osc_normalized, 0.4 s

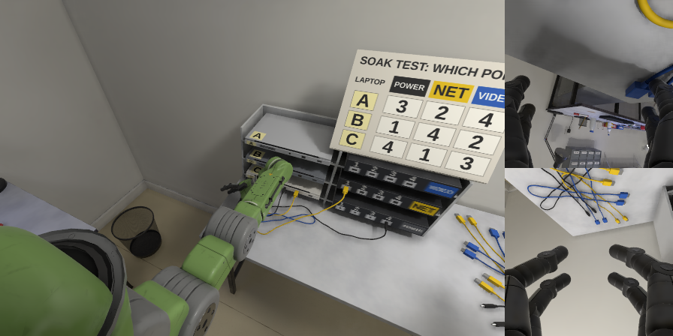R 498 -519 1110, 70 -26 -66, 34 94 0, 45, tips 18 -30 146, 18 31 146, -18 31 146, -18 -31 147. L 558 343 835, -33 63 -70, -81 -57 -14, 126, tips 18 75 146, 18 -74 146, -18 -74 147, -18 74 146. Base. Head 25 41. Camera 110 34 1503, 68 32 -66, 42 -91 0

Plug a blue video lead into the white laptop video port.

[0.000, 0.000, 0.000, 0.000, 0.000, 0.000, 0.29, 0.000, 0.000, 0.000, 0.000, 0.000, 0.000, 0.000, 0.000, 0.000, 0.000, 0.000, 0.000, -0.048, -0.064, -0.008, 0.000, 0.000, 0.000, -1.00, 0.002, -0.006, -0.004, 0.000, 0.000, 0.000, 0.000, 0.000, 0.000, 0.000, 0.000, 0.000, 0.000, 0.000, 0.000, 0.000, 0.000]
